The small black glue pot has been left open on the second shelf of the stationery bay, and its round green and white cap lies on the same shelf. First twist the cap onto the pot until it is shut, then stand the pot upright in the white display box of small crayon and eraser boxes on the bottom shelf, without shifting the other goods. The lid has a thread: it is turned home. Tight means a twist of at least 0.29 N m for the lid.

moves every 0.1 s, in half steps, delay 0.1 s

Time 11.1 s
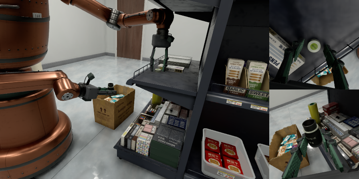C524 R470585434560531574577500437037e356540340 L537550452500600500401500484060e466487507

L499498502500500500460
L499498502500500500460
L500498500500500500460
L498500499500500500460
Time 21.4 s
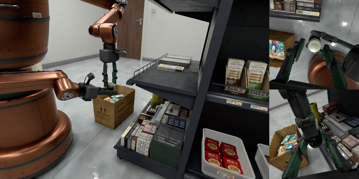C524 R470585434560531573577500437037e356540340 L470570435501600500446500416055e469465516

L497498500484482473500
L497498500481478464500
L494498500477474456500
L494500500478472452500
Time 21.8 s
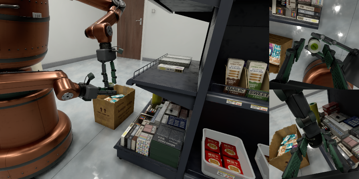C524 R470585434560532573577500437037e356540340 L470570435519598491456501410055e463472523

L494500500480472447500
L497500497482472447500
L497502500484472449500
L497502500487474454500e466592475
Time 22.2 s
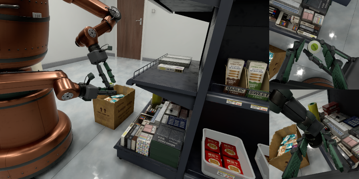C524 R470585434560532573577500437037e356540340 L469570435551585487474501404055e455488525

L496502499491480462500
L497500497495486472460
L498502499498492485460
L500500500500496494460
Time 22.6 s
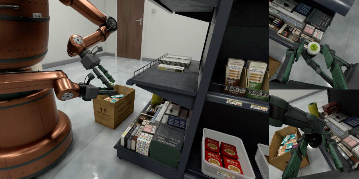C524 R470585434560532573577500437037e356541341 L468570435569572489485500401054e451498521

L500500500501498498460
L500500500500500500460
hold
hold
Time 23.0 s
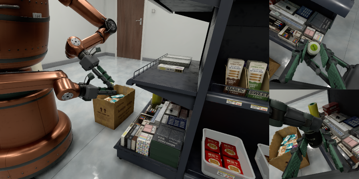C524 R470585434560531573577500437037e356541341 L468570435571570490487500401036e451500521

hold
hold
hold
R498498499500500500527
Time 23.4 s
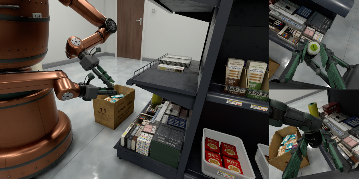C524 R470585434560532573577500437037e356541341 L468570435571570490486500401035e451500521

hold
hold
L498498499
hold
